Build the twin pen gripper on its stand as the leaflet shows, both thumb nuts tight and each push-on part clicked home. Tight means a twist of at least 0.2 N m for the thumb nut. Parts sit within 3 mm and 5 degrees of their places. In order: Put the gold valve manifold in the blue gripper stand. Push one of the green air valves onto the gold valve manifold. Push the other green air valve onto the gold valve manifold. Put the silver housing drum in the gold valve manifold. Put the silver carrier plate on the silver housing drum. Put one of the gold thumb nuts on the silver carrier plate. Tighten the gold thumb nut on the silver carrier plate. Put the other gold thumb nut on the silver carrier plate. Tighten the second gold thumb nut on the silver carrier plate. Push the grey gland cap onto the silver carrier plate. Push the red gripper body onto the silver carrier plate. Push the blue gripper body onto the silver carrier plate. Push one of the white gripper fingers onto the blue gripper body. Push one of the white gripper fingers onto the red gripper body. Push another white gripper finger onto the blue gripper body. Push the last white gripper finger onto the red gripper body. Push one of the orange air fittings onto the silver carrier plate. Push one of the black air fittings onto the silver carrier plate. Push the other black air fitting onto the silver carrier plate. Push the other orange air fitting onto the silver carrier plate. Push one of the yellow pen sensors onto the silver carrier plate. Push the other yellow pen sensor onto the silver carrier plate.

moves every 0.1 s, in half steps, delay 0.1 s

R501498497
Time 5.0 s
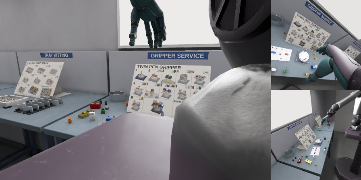C513 R509492368500600500561500580096t515488623i521606624m504606625r487607622l472604602e524408267

hold
Ri501500500r500489501l500498501
Ri502500500m501500500r500458494l502476507
Ri502500500m502500500r502437467l506446496
Rm502500500r503449447l507439468
Rr502476456l505461455
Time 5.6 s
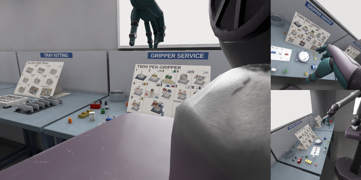C513 R509492368500600500561500580096t515488623i522605624m504606625r487577620l473589608e524408267

Rl501489465
Rr500500496l500501484
Rr500500498l500501494
Rr500501496l501500497 B500502500
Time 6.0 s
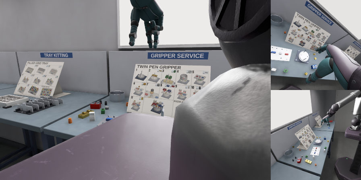C513 R509492368500600500561500580096t515488623i523606624m506606625r490539570l478539564e524408267

B499508500
Rr500500498 B498516500
Rr500500499 B497525500
B496533500
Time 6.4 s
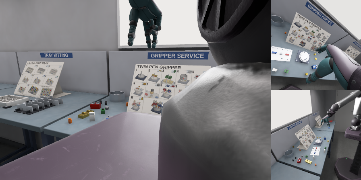C513 R508492369500600500561500580096t515488623i523606624m506606625r490540567l479539560e521408269

B495540500
B494547500
R499500498 B494553500
B493558500
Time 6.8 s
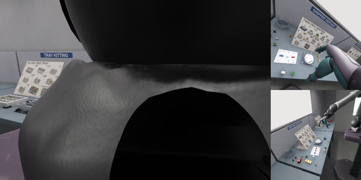C513 R493492378500600500561500580096t515488623i523606624m506606625r490540566l479539560e508408277

B493563500
B492567500
B492569500
B492570500
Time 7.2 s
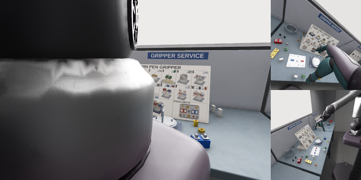C513 R474492389500600500561500580096t515488623i523606624m506606625r490540566l479539560e486408290

B492571500
B492571500
B492570500
B492567500
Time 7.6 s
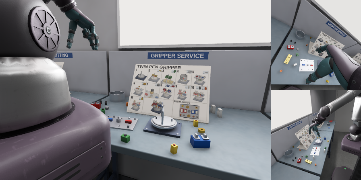C513 R446493406500600500561500580096t515488623i523606624m506606625r490540566l479539560e461408305

B492564500
B493559500
B493554500
B494548500
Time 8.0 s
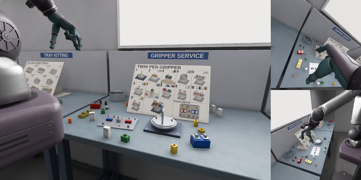C513 R425492418500600500561500580096t515488623i523606624m506606625r490540566l479539560e438408318

B495541499
B496534500
B497527500
B498519500
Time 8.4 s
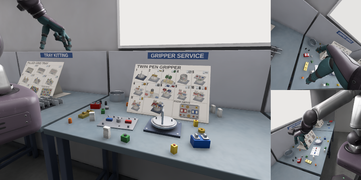C513 R407492428500600500561500579096t515488623i523606624m506606625r490540566l479539560e422408327

B499510500
hold
hold
hold
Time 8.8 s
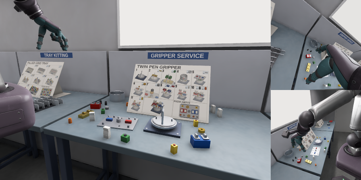C513 R403492431500600500561500580096t515488623i523606624m506606625r490540566l479539560e418408330

hold
hold
hold
hold
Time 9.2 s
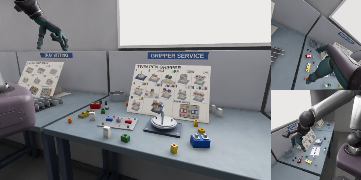C513 R403493431500600500561500580096t515488623i523606624m506606625r490540566l479539560e418408330

hold
R510516498500492500500t500511501i500485501m500488500
R521534498498482501500
R535560500494468501500t500513501i501487500m500488500
R544574501492456501500t500512500i501489500m500488500
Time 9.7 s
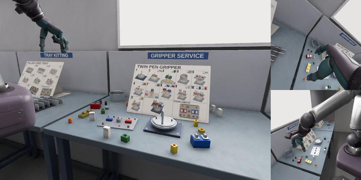C513 R405496431500600499556501583081t515498624i523591625m506596625r490540566l479539560e418408330

R551588502488444498500t500513500i500488500m500488500
R553594501488436498500t500512500i500488500m500488500
R555596501488430497500t500511500i500495500m500489500
R555596501488426497500t500503500i500496500m500495500
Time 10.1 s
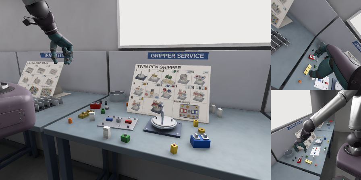C513 R413511431502600492526507596052t515512624i524578625m506581625r490540566l479539560e420409334

R553592501492424497500t500503500m500496500
R552592499496424500500t500499500i500499500m500499500
R552590499498424505500t500507499i500496499m500495499r500501499l500500499
R554588499500424511500t500503500i500499500m500499500r500501500e707588546
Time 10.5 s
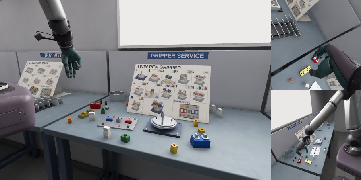C513 R422528432508599488482513597045t515516624i524576625m506576625r490540566l479539560e432412345

R554588499503426516500t500508499i500496499m500496499r500500499
R555588501504428520500t500499500i500502500m500501500r500500501
R552592499501430523500
R550594500499432524500
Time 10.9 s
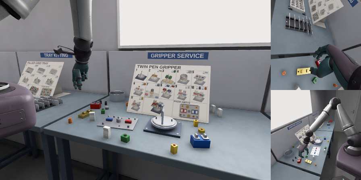C513 R431543432503600491441509580038t515521624i524574625m506574625r490540566l479539559e468430352

R543594499498440520500
R537590499496448517500
R523574499496460511500
R514558498497472508500
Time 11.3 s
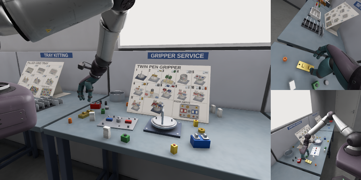C513 R437557432495599490418502558042t515519624i524575625m506575625r490540566l479539559e491460354

R506534498499484503500
hold
hold
hold
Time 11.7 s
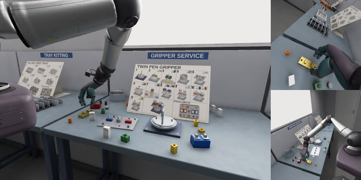C513 R439565432493599488411500547042t515519624i524575625m506575625r490540566l479539559e494471356

hold
hold
hold
R498496496
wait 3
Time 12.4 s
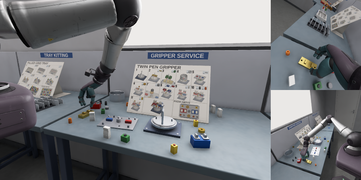C513 R439565432494599488411500546042t515519624i524575625m506575625r490540566l479539559e494470356

hold
R502512499
R504524498
R503538497
R501540497500502500500
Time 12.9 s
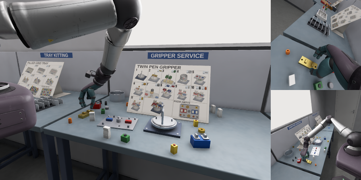C513 R439566432494599488411500547042t515519624i524575625m506575625r490540566l479539559e494471357

R501540497
R499534498t500504500i500496500m500496500
R499524498
R499516498t500504500m500496500
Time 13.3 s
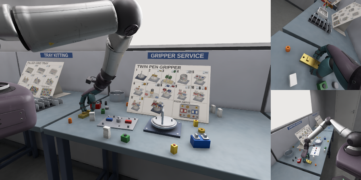C513 R440574432493599488412500547038t515520624i524573625m506573625r490540566l479539559e495476358

R501508497t500503500i500496500m500496500
R501504497t500503500m500496500
Rt500503500i500496500m500499500
R499500498t500500501i500496500m500502500
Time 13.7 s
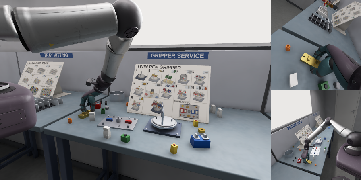C513 R440576432493599488412500547030t515524624i524569625m506569625r490540566l479539559e495477359

Rt500504500i500499500m500498500r500500499
Rt501515497i499494499m500492498r500500497l500501498
Rt502526492i498490497m500487496l501500497
R499496498t502527490i498488496m500487495r500500497l501501497
R499478498t502528490i498485496m499485495r500500497l501501498
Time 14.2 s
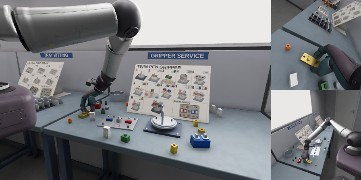C513 R440576432494599488412500547028t515525625i524568625m506568625r490540565l478539558e495477359

R499456498500504500500r500500497l500500498
R501424497500510500500r500500497l500500498
R505400496500518500500r500500497l500500498
R510376493500526500500e492414445
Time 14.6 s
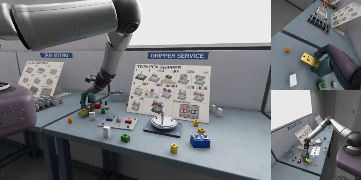C513 R440570432493599488413500549026t515526624i523568625m506567625r490540561l479540555e494473357

R519360489500532500500r500501497l500501498e485402430
R537354484500538500500
R555358476501542502500
R584386466499546503500r500501499l500501499
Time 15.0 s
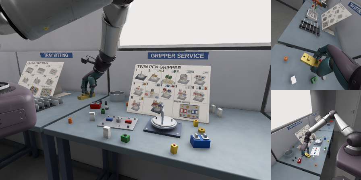C513 R443548431492599490423500564026t515526624i523567625m505567625r490541558l478541552e492456346

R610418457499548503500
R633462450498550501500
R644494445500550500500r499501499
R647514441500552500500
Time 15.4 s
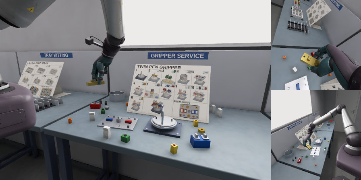C513 R460532425488599492444500583026t515526624i523568625m505567625r490542557l478542551e488444328

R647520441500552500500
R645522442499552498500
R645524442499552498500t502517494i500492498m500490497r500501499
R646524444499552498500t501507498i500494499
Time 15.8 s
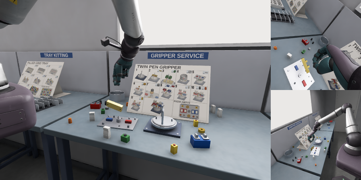C513 R485534415486599496471500596000t516548617i522556622m505555621r489542556l478542551e487444314

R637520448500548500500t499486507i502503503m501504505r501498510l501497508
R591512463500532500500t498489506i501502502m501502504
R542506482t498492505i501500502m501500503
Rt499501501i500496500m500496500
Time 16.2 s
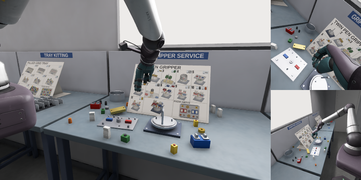C513 R506538407485599500497500600000t516543621i523557625m506555624r490541561l479540555e487445308

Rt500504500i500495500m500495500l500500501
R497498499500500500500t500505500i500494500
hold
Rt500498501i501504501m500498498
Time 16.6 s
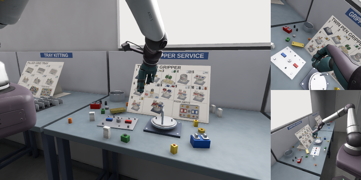C513 R509539406485599500501500600000t515540624i524554625m506552625r491541566l479539559e487445308

Rt499482503i500522503m498489486
Rt498463502i496540502m498486468
Rt500457499i493543498m499493457
Rt502469497i492530495m501501467
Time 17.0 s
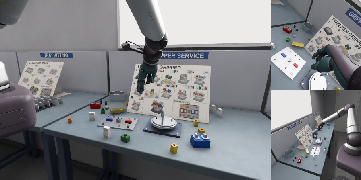C513 R509538406485599500501500600008t514532627i525566628m506544617r491541566l479539560e487445307

Rt501479495i494516495m502506482
Rt501489497
Rm501502497
hold
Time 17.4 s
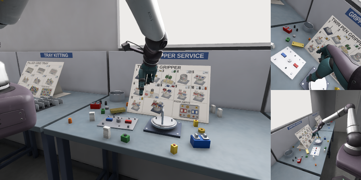C513 R509538406485599500501500600064t515492624i516600625m506542576r491541566l479539560e487445308

Rt500499500
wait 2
R485506511499498494500t500505501i500497500
R471514523500494485500t500512501i500489500
R450524541502490473500t500512501
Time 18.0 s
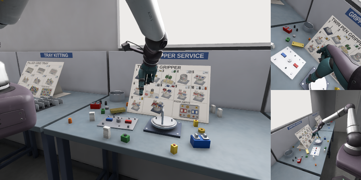C513 R509539406486599500501500600068t515489623i515600626m506544574r491541566l479539560e487445308

R438530553501486462500t500513500
R425536563503482451500t500513500i500492499
R420540567506478443500t500513500i500488500
R419540565508476442500t500513500i500487500
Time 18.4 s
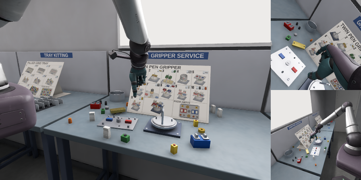C513 R501544414505600500493500600046t515505624i516588625m506544574r491541566l479539560e484439319

R426536560510478443500t500504500i500496500e400442667
R430536556511480445500i500497500e397462666
R434542554513480444500t500502500i500498500e401490664
R436550554514480446500e415520656
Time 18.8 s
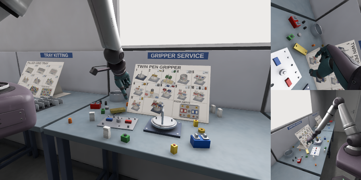C513 R489551426537593508480500598031t515514624i515578625m506544574r491541566l479539560e470429346

R440556548514480451500t500501500i500498500e434544641
R451558538512484458500t501512498i501487498m500500498r500500498l500500498
R466552523510488467500t500503500i500497500m499500500r499500500l501500500
R481542512507492480500t499500500i499503500
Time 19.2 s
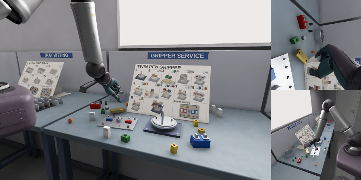C513 R480559435560577520469500595025t515518624i516572625m506544574r491541566l479539559e458434371

R491524504504496489500t499496501m500500501r500500501l500500501
hold
hold
hold
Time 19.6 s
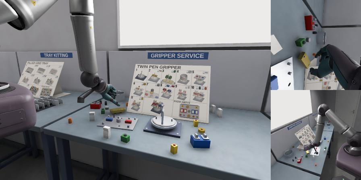C513 R477565437567571524466500594026t515519624i515575625m506543574r490541566l479539560e456440378

R504512498
R506522498500498500500
R506530498
R503528497
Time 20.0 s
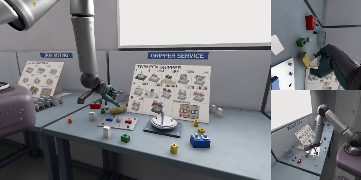C513 R478566438567571525465500594026t515519624i515575625m506543574r490541566l479539560e457442379

R501528497
R499526498
R499526498
R499524498
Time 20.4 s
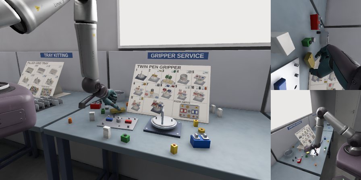C513 R478571437566570525465500594026t515519624i515575625m506543574r490541566l479539560e459446382

R500518496
R501510497
R501504497
hold
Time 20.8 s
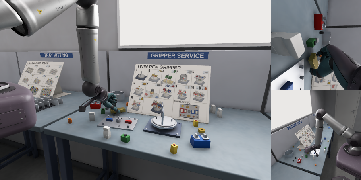C513 R478575437566570525465500594026t515519624i515575625m506543574r490541566l479539560e460449384

hold
Rt500506500i500496500
hold
Rt500506500i500496500
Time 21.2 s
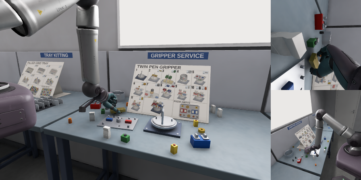C513 R478575437566570525465500594022t515521625i515574625m506543574r490541566l479539560e460450384

Rt500505500i500496500
Rt500499500i500496500
Ri500496500
Rt500506499i500496499
Rt501518495i502486496m500500498r500500498l500501498
Rt503528491i504477492m500500497r500500497l501500497
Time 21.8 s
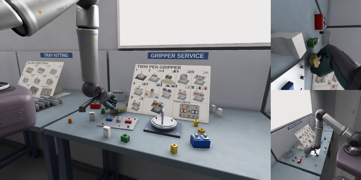C513 R478575438566570525465500594017t515524625i515569625m506543574r490541566l479539560e460450384

Rt503528490i504474490m500500497l501501497
Ri504473490m500500497r500500497l501501497
Rm500500497r500500497
Rm500500497l500500498
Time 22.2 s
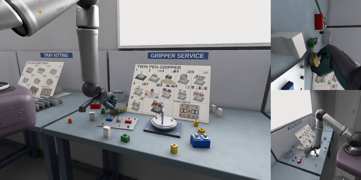C513 R478575437566570525465500594013t515528624i516568625m506544571r490541563l479540556e460450384

Rt503526491m500500497r500500497l500500498
hold
Rm500500497r500501497l500501498
R501496497
